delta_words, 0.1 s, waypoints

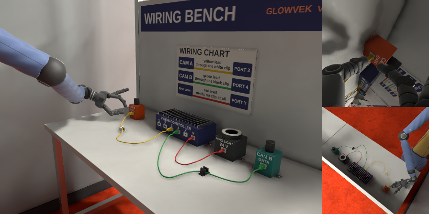R -235 445 1523, 90 42 9, 31 -79 53, 76, tips 0 -28 177, 15 127 155, -15 14 178. Base. Camera 518, 0 28 96, 100 -1 0

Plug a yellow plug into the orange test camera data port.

R left 4 up 5 near 4 ccw 1 open 17t500476500i500452523m500536500 B500500500
